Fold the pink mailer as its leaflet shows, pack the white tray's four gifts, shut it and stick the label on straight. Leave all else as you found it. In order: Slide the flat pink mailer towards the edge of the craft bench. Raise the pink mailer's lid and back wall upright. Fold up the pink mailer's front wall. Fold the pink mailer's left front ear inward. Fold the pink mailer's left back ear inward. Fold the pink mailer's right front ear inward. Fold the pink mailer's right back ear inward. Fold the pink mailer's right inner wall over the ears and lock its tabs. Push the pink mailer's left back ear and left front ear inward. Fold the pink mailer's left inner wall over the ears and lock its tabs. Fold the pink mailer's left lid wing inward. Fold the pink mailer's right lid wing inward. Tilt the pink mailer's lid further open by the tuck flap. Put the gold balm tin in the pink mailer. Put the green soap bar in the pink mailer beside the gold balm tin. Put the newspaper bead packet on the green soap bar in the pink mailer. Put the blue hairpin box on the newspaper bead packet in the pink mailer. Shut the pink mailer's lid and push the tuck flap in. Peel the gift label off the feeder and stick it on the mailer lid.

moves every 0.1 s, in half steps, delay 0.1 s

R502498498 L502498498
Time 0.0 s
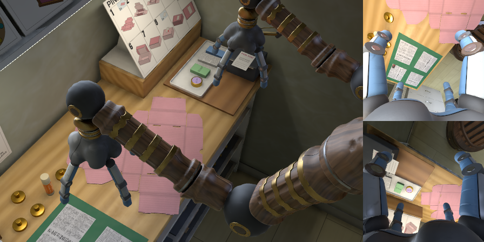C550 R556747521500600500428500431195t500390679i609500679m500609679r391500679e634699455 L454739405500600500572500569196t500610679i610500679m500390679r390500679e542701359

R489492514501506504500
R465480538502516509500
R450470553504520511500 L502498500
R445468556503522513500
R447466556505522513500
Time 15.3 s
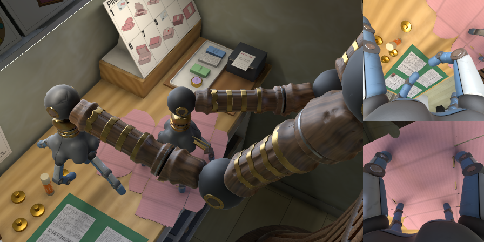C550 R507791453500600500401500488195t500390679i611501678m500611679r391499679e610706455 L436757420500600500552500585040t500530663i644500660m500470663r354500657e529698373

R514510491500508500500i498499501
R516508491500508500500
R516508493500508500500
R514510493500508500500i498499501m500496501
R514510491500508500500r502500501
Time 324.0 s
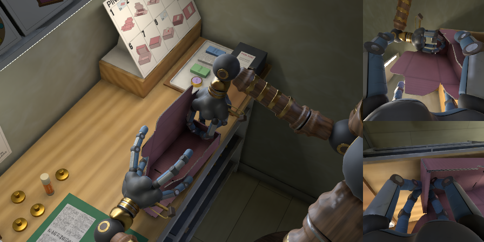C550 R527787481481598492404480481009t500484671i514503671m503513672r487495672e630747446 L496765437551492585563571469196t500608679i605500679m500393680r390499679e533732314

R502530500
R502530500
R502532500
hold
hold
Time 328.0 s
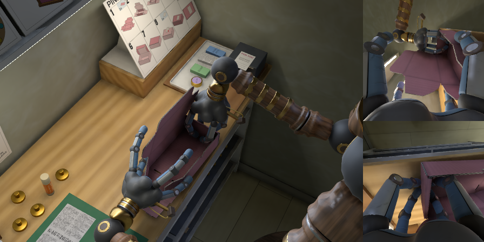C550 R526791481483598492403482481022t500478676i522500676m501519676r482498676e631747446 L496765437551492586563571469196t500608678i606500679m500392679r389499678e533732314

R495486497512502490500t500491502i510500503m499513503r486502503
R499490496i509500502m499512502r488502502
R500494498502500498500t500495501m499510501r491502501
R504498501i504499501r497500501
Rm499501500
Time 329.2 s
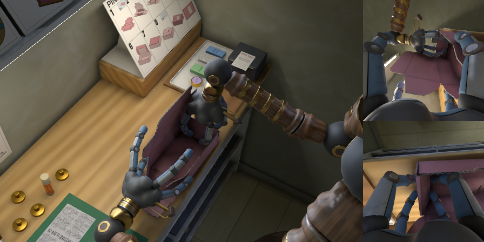C550 R525787480488599500402488481052t500464679i537500679m500535679r465500679e626747443 L496765437551491585564571469196t500608679i606500679m500392679r388499678e533732314

R502480498494498507500t500497500i505499500m500503500r497500500
R503478503486498509500t500496500i506499500m500504501r495500500
R505478505481498512500t500500499i501499500m499500500r501500500
R507480508476496515500t500506498i491499497m500493497r508500497
R508480512474496517500t500513496i480499494m500484494r518501494
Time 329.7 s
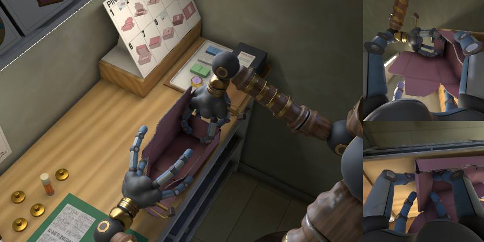C550 R525782479481598494404481481062t500459679i544501679m500540679r459500679e629747445 L496765437552491585564571469196t500608678i606500679m500392679r389499679e533732314

R509482514472496519500t500520492i469498487m500474488r528501487
R511486515474494519500t500521490i463497482m499470485r531501484
R512488513476494517500i475498487m498479489
R508492510479496514500t500505498i489499494m498489494r514503493
R505494505486498509500t500503499i488498493m497489493r511505495
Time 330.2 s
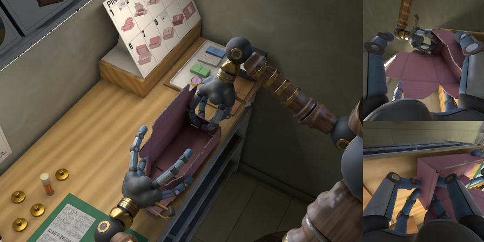C550 R527778482466589469410460485021t500479670i521501671m503520671r481496670e633748449 L496765437551492585564571469196t500608679i606500679m500392679r389499679e533732314

R503496503m497487492r509506496
R502498500498500502500i486497492
hold
Rr508507497
R502504500 L502500500
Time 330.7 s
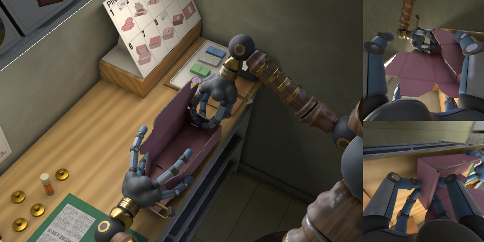C550 R527777482463586465411457486021t500479671i522502672m503520671r482495670e634748450 L496765437551491585564571469196t500608679i606500679m500392679r389499679e533732314

R500510500r508508497 L502502502
R498516500 L500502502
R498520498
R498522498i487497492r508509496 L502500502
R500520498 L502502502
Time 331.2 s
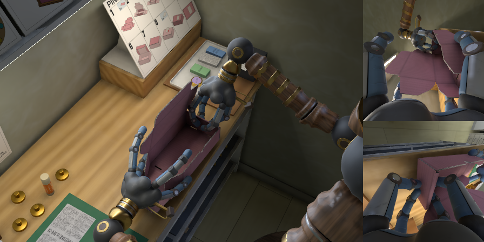C550 R526781482463586465411457486020t500480670i521501671m502519671r482495671e634748450 L495765437551492585564571469196t500608679i606500679m500392679r389499679e533732314

R500518500m499488492 L502502502
R500518500 L501500504
R500514500r509510496 L501500504
R500512498i489498493r509510495 L502502502e491496504
Ri490500494m498491495r511504493
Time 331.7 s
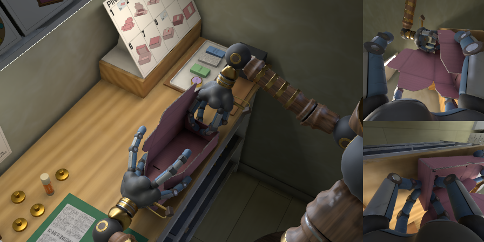C550 R525786482463586464411456487017t500481670i520500671m502518670r481496671e635748451 L495766438552492585563571468196t500608678i606500679m500392679r390499679e532732315

Rr510504494
hold
hold
R500504498503498497500
R499504496508500493500
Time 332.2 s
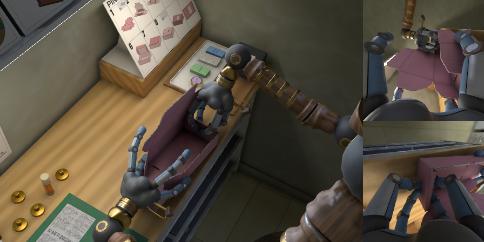C550 R525787482463586465411456486016t500481670i519502671m503517670r482496670e636748451 L495766438552492585563571468196t500608678i606500679m500392679r390499679e531731315

R499504494510500492500
R501506494512498492500
R501506496512498490500i492498495
R501506496515500489500r509504496
R502508498517500489500
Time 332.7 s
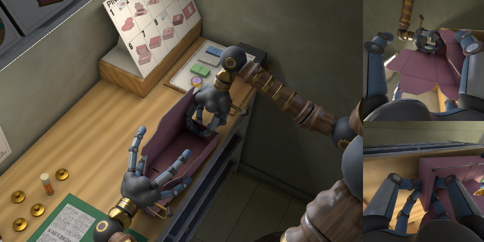C550 R525787482470592474408465483015t500482669i518502670m504517669r483496669e633748449 L495766438551492585563571469196t500609678i606500679m500392679r389500679e531732315

R502508498515498489500e479498483 Lt500498501
R504508501510498492500e479498483
R504508501e490498492
Ri493498497m497494497
hold
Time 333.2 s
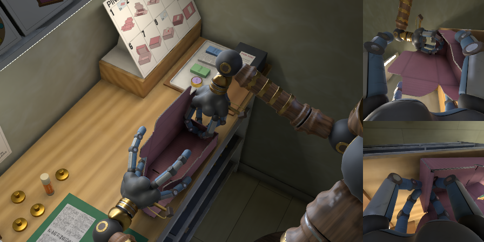C550 R524787481475595483406471479014t500482669i517502669m504515669r484496669e631747447 L495766438551491585564571469196t500609678i606500679m500392679r389499679e531732315

hold
R504508501506500493500
R504508501513500488500i494497496
R504508501515498489500
R504508501515498489500
R504508501515500489500
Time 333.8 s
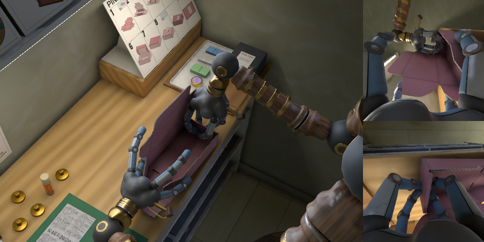C550 R525788481480597490405478477013t500482669i516503668m503515668r485496668e629747445 L495766438551492585564571469196t500609678i606500679m500392679r389499679e531731315

R504508501515500489500i495497498
R504508501515500487500m497495497
R503508503515500487500
R503508503517500489500
R505506503515500489500m498496498r505504497
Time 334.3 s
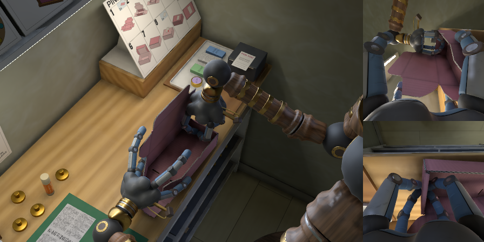C550 R525788482490599503404491475012t500482669i515503667m503514667r486496668e624746442 L495766438551492585564571469196t500609678i606500679m500392679r389499679e531731315

R505506503510500492500
hold
hold
hold
hold
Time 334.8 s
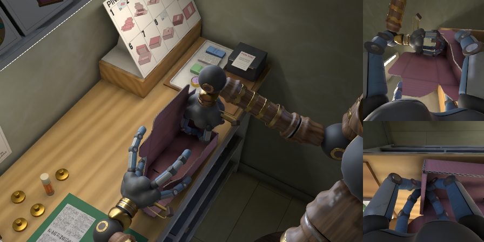C550 R525788482494599510403497475012t500482669i515503667m502514667r486496668e623746441 L495766438551491585564571469196t500609678i606500679m500392679r389499679e531732315

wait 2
Rm498496499 Le505506507
Le521516519
Le529522527
Ri496496498 Le530522531
Le530520533
